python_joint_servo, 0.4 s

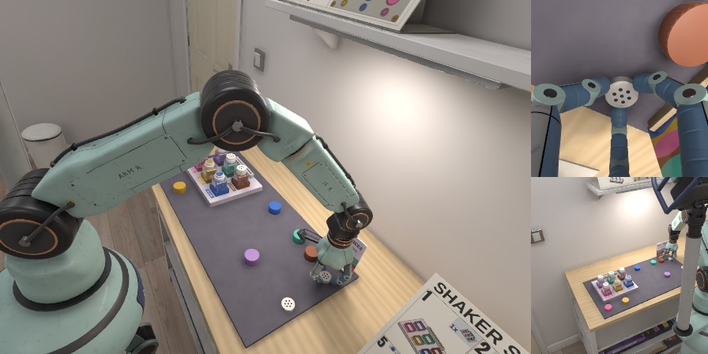R joints 23 49 84 3 44 -26, 532 -228 23, 0 0 -100, 100 2 0, 28, tips 0 -19 145, 20 12 146, -21 12 146. Torso joints 315. Base. Camera 89 -485 685, 49 64 -60, 84 -54 10
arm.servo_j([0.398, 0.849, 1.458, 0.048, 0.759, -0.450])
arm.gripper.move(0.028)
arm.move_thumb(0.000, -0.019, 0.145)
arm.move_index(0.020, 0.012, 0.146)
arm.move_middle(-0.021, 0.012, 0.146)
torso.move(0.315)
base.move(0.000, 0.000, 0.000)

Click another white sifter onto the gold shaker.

arm.gripper.move(0.013)
arm.move_thumb(0.000, -0.006, 0.139)
arm.move_index(0.001, 0.000, 0.136)
arm.move_middle(-0.001, 0.002, 0.136)
